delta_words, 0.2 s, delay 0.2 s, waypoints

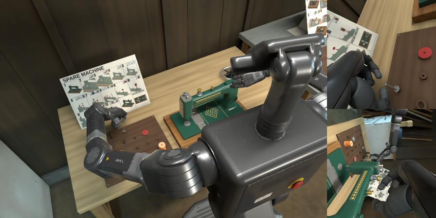R 259 755 793, -54 68 50, -78 -18 -60, 10, tips 15 29 124, 15 64 125, 6 43 75, -10 40 66, -22 39 59. L -301 963 764, 1 100 0, -48 0 -88, 9, tips 18 -29 106, 18 -64 108, 7 -43 74, -10 -40 66, -21 -39 59. Base. Camera 1036, -6 75 66, 100 8 0

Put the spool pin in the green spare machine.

R right 1 tipaway 0 open 1t500500500i499501501m500500500r500501499l500500499 L down 2 away 1 cw 1 open 1t500501500i501500500m500500500r500500500l500500500 B500500500
